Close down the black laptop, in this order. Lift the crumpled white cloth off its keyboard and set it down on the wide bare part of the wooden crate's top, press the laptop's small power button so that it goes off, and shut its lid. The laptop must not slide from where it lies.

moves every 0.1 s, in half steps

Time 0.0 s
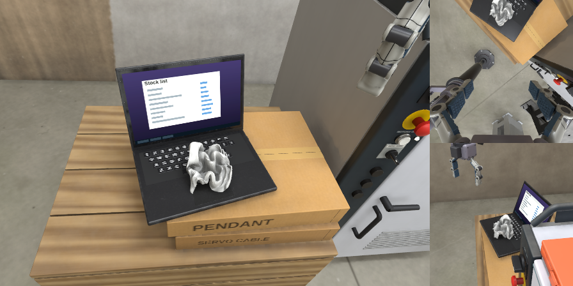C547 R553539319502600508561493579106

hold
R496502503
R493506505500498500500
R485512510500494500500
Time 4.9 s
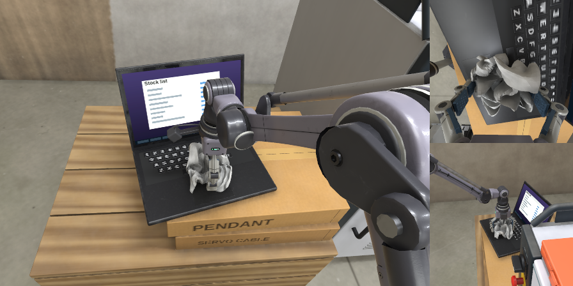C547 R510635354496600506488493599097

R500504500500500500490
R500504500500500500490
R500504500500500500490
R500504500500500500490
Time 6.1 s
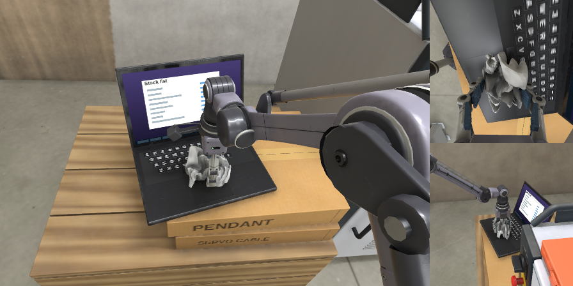C547 R510634354496600507487493599065

R500504502500500500490
R500506502500500500490
R500506500500500500490
R500506500500500502490
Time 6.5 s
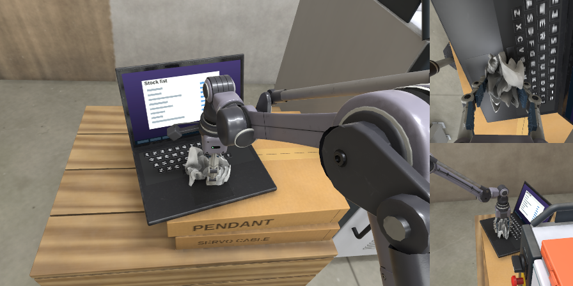C547 R510634354496600506487493599058

R500506500502500502490
R500508500502500500490
R500508500502500500490
R500508500500500502490
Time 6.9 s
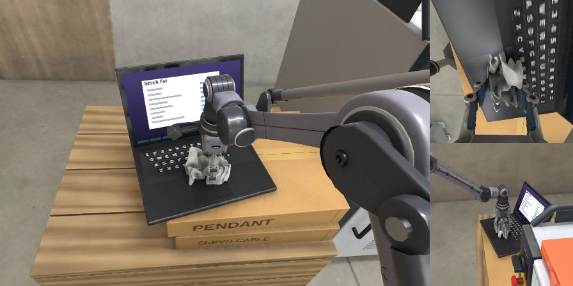C547 R510633354496600506487493599051

R500510500502500502490
R500508500502500500490
R498506500
R498502500
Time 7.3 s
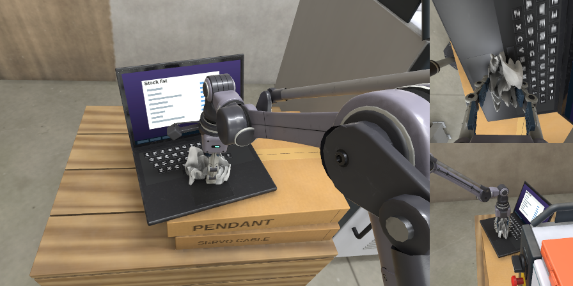C547 R510633354496600506487494599049

R498494500
R498482500
R496468501
R494460499
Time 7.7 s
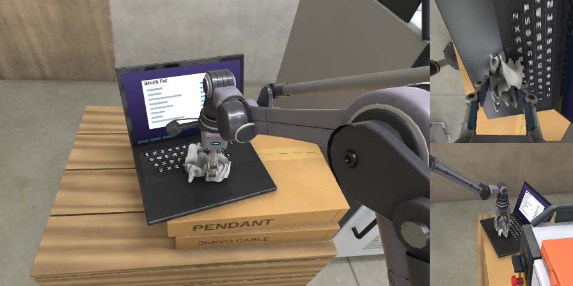C547 R509630354496600507487493599049

R487452496
R481448493500502502500
R466446489500508502500
R452450487500514502500
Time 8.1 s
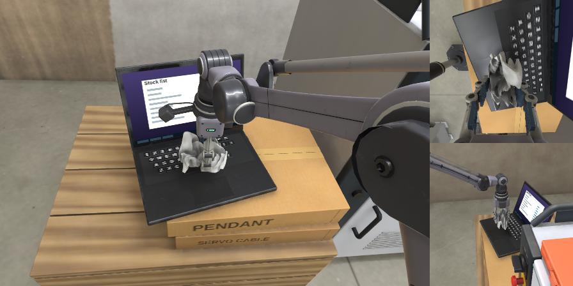C547 R506620353495600507489493599049

R437458483502516502500
R428466480503516504500
R422476479503516504500
R420486481501516504500
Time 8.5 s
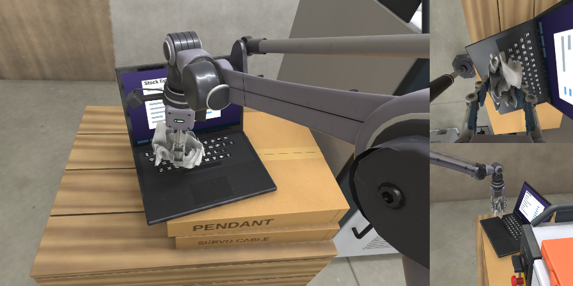C547 R492612349495599509501491600049

R416494482501516504500
R418500482503516504500
R420504481503516504500
R421508483501518504500
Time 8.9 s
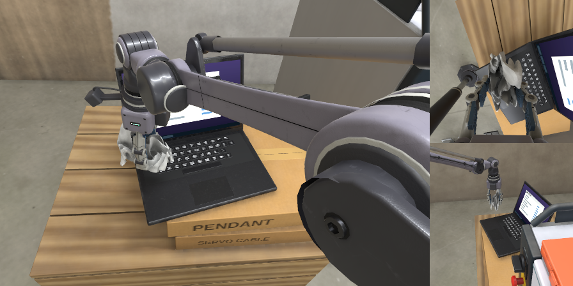C547 R472611345494599511514490598049

R419514484501518504500
R421522485503516504500
R425530485503516504500
R429536486501516504500
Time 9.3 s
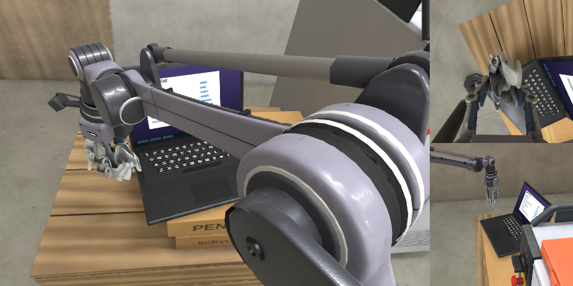C547 R457614342493599513526489596049

R434544489501516504500
R438554491503516504500
R448566493503516504500
R457574496503516504500
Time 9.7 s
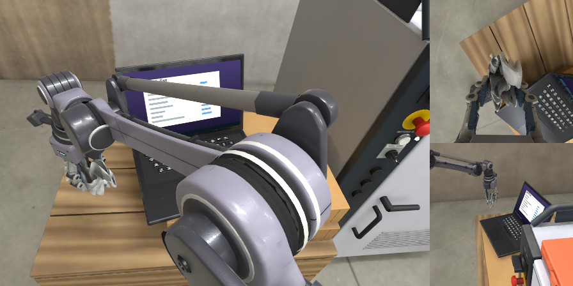C547 R442627339492599515539489591049

R465578499501516504500
R472578500501512504500
R480580501500506502500
R486582502
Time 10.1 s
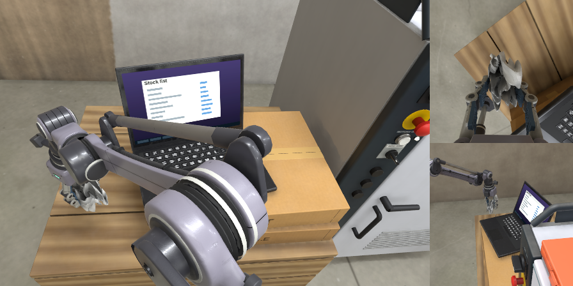C547 R435644339492598517547489588049

R492578501
R498574500
R500568500
R500560500
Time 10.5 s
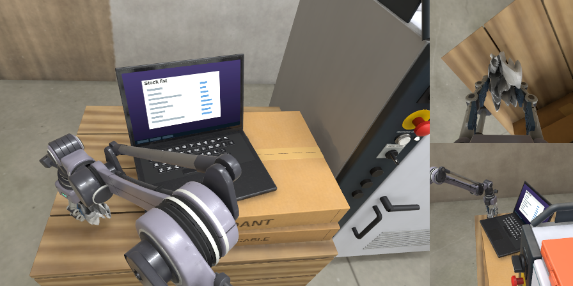C547 R435659339492598516547489588049

R502550500
R502542500
R502534502
R502528502
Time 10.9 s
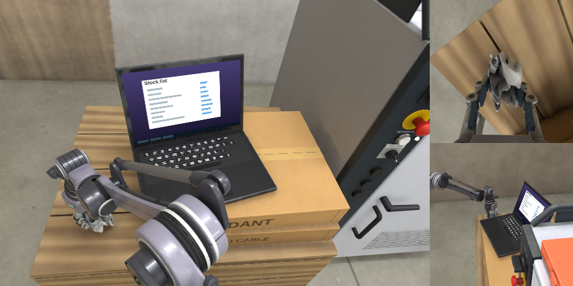C547 R435670339492598516547489588049

R502518502
R502510502
R500504500
hold
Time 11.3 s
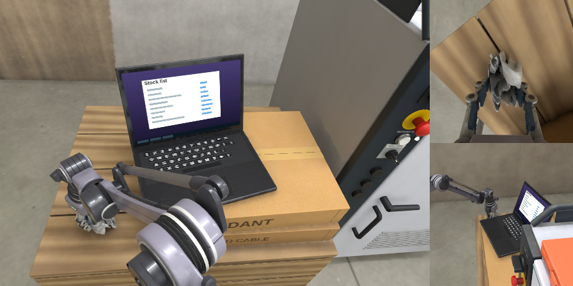C547 R435673340492598516547489588049

hold
hold
R500504500
R500508500
hold
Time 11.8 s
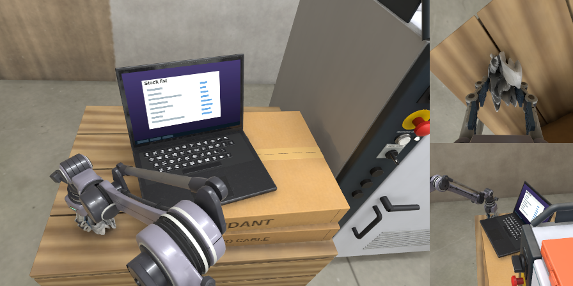C547 R435673340492598516547489588049

hold
R500504500502500500540
R500504500502500500540
R500504502500500502540
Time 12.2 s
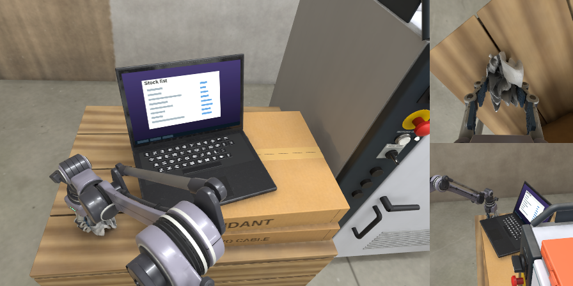C547 R435674339492598516547489588052

R500502502500500502540
R500500500500500500524
hold
hold
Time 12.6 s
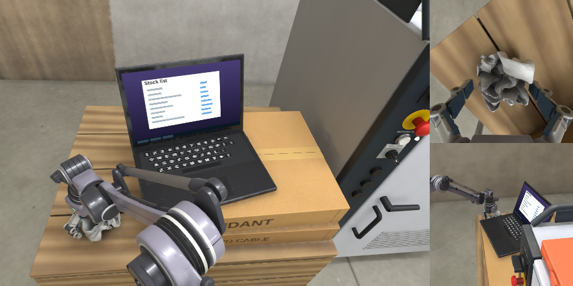C547 R435674340492598516547489588106

hold
R500496500
R502490500
R502480500
R504466497
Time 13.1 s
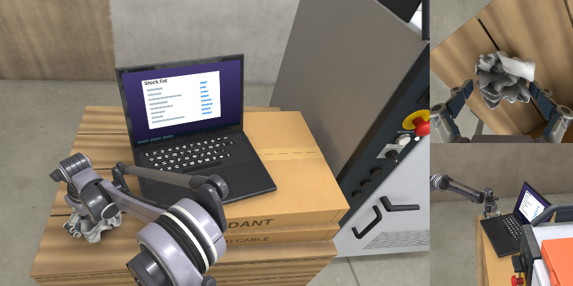C547 R435672340492598516547489588106

R503454495
R501448496
R499446496
R501446496
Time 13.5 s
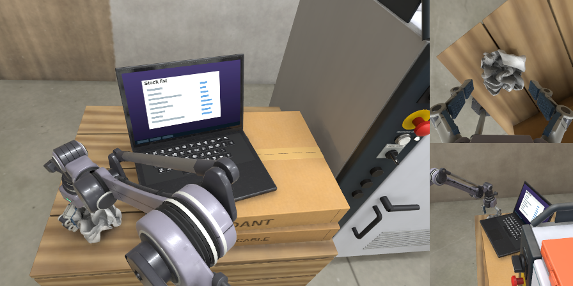C547 R436662339492598516547489588106

R502446498
R502444498
R502446498
R504450497
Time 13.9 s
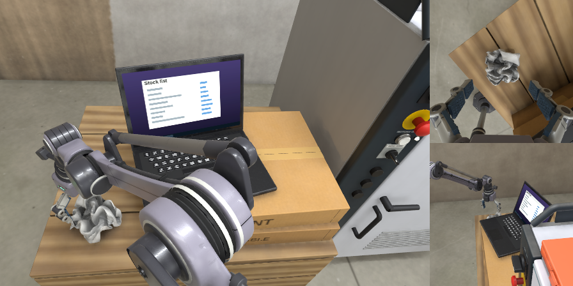C547 R436649338492598516547489588106

R504460499
R502472500
R500484500
hold
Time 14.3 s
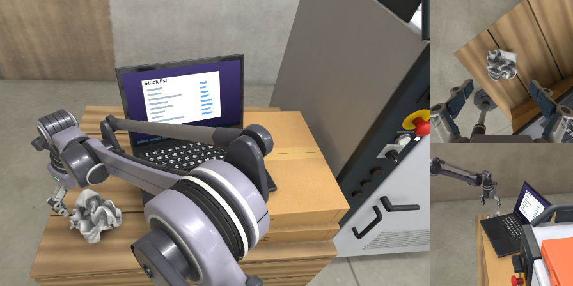C547 R437643338492598516547489588106

hold
hold
R500494502
R502486502
R504474501
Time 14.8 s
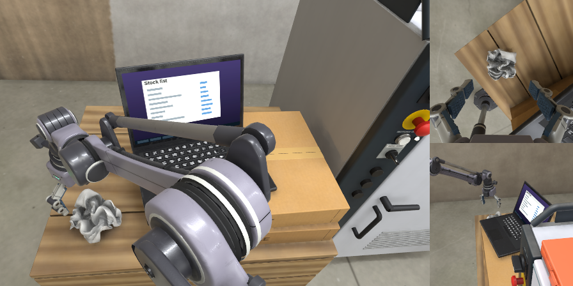C547 R437641338492598516547489588106

R506462501500502500500
R511448504498506502500
R519436507499510504500
R538430511497514507500
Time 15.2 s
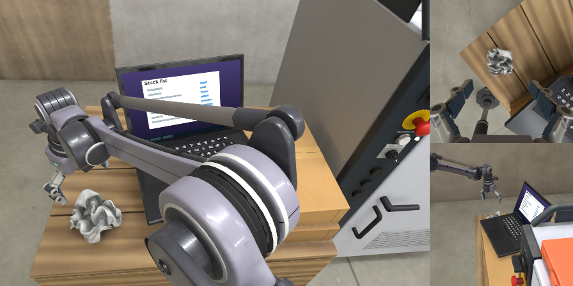C547 R439630339491598516551491586106

R559430516495516509500
R580442523495518509500
R593456527495518509500
R600470532495518509500
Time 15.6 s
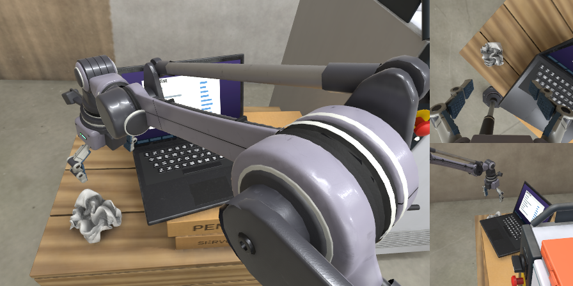C547 R455617343486598514562497579106

R599482538495518509500
R599488540495518509500
R597492540495518509500
R597496542495518507500
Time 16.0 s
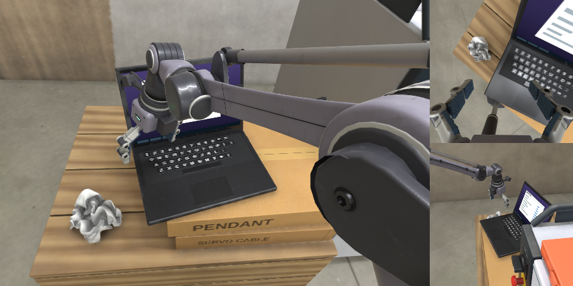C547 R476614352481597513572504570106

R602498546495518507500
R598502548495518509500
R594506551497518508500
R595512553497518508500
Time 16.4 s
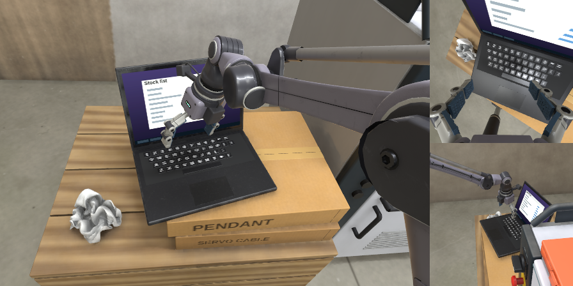C547 R497615362477596513580511559106

R594516551495518509500
R593520557495518507500
R590524562495518507500
R584532561495518509500
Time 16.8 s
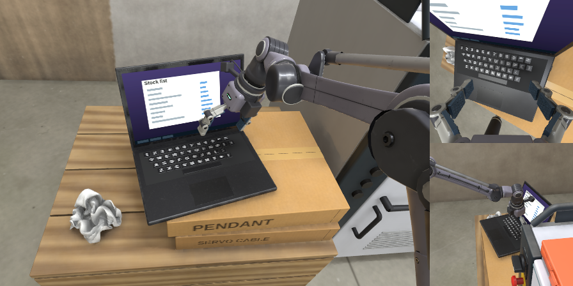C547 R514618373473596512585518549106

R577538555497518508500
R562538550499512504500
R549536545
R534532536
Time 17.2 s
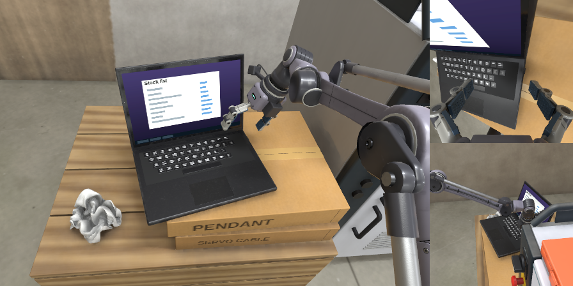C547 R531626385470594513589523540106

R524530527
R515522518
R510514513
hold
